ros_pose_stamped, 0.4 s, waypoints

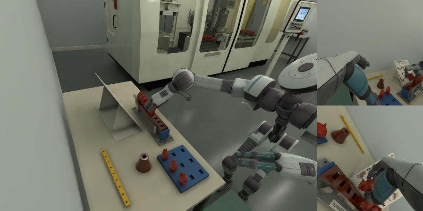R 740 -463 178, 2 -49 -87, 100 2 1, 38, tips 21 27 153, 34 86 155, 9 86 154. L 711 103 321, 8 -76 -65, -89 24 -39, 119, tips 21 14 152, 30 -130 154, 6 -130 154. Base. Camera 1212 187 769, -50 -64 -58, -82 56 9
right_pose: {position: {x: 0.7403, y: -0.4633, z: 0.1780}, orientation: {x: 0.676, y: 0.691, z: -0.177, w: 0.186}}
right_gripper: {position: 0.0384}
right_thumb: {thumb_x: 0.0213, thumb_y: 0.0271, thumb_z: 0.1529}
right_index: {index_x: 0.0336, index_y: 0.0863, index_z: 0.1549}
right_middle: {middle_x: 0.0089, middle_y: 0.0856, middle_z: 0.1542}
left_pose: {position: {x: 0.7107, y: 0.1025, z: 0.3213}, orientation: {x: 0.488, y: -0.766, z: 0.374, w: 0.188}}
left_gripper: {position: 0.1190}
left_thumb: {thumb_x: 0.0214, thumb_y: 0.0135, thumb_z: 0.1519}
left_index: {index_x: 0.0299, index_y: -0.1296, index_z: 0.1536}
left_middle: {middle_x: 0.0058, middle_y: -0.1301, middle_z: 0.1545}
base: {forward: 0.0000, left: 0.0000, turn_left: 0.000}

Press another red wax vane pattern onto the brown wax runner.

right_pose: {position: {x: 0.7390, y: -0.4889, z: 0.1799}, orientation: {x: 0.703, y: 0.663, z: -0.184, w: 0.179}}
right_gripper: {position: 0.0234}
right_thumb: {thumb_x: 0.0222, thumb_y: 0.0378, thumb_z: 0.1510}
right_index: {index_x: 0.0326, index_y: 0.0786, index_z: 0.1527}
right_middle: {middle_x: 0.0089, middle_y: 0.0811, middle_z: 0.1522}
left_pose: {position: {x: 0.7105, y: 0.1024, z: 0.3216}, orientation: {x: 0.488, y: -0.766, z: 0.374, w: 0.188}}
base: {forward: 0.0001, left: -0.0002, turn_left: 0.000}
